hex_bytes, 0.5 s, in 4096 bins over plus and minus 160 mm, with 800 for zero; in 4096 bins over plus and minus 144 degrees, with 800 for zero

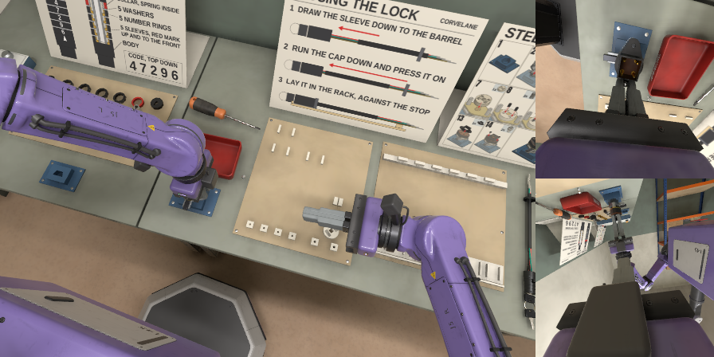R 75 601 163, -94 21 26, -27 0 -96, 0. L -148 702 246, 0 100 0, 27 0 96, 8. Base. Camera 787, 0 93 36, 100 0 0

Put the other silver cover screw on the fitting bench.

800800800800800800FFF8037FB781800800800FFF800800800
